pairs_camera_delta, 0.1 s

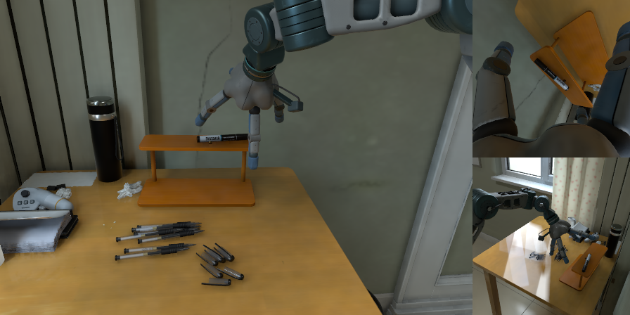R 12 -89 754, -18 46 87, -97 7 -24, 160, tips 0 -93 158, 124 0 138, 0 94 157, -124 0 138. Camera 422, 3 -92 -39

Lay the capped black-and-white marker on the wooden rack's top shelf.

position x=+22 y=-1 z=-32 rotation rx=-0.3 ry=+0.4 rz=-0.2 index index_x=+0 index_y=+0 index_z=+0 middle middle_x=+0 middle_y=+1 middle_z=+0 ring ring_x=+0 ring_y=+0 ring_z=+0
